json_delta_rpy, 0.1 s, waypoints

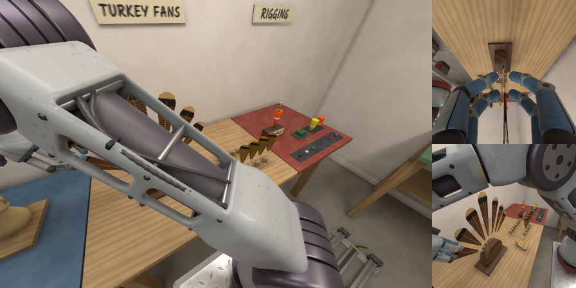R 752 356 271, 0 -57 -82, 100 0 1, 17, tips 18 -16 146, 18 17 146, -18 15 146, -18 -15 146. Base. Camera 276 147 590, 65 -38 -65, -51 -86 0

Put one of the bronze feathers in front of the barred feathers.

{"arm": {"position": {"x": 0.8, "y": 5.3, "z": 8.0}, "rotation": {"roll": -0.1, "pitch": 0.0, "yaw": 0.0}, "grip": 0.19, "thumb": {"thumb_x": 0.0, "thumb_y": -3.1, "thumb_z": 1.0}, "index": {"index_x": 0.0, "index_y": 3.6, "index_z": 1.0}, "middle": {"middle_x": 0.0, "middle_y": 5.1, "middle_z": 1.0}, "ring": {"ring_x": 0.0, "ring_y": -4.6, "ring_z": 1.0}}}
